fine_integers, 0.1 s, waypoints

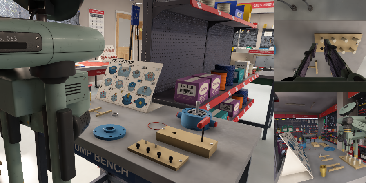R 417 336 95, 1 0 -100, 0 100 0, 24. Base. Camera -161 -561 399, 78 58 -24, 61 -79 3
41657,33583,9462,29,31332,-45,2352,0,0,0

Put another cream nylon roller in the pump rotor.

41329,34339,5062,6,31391,73,2353,-64,-22,0
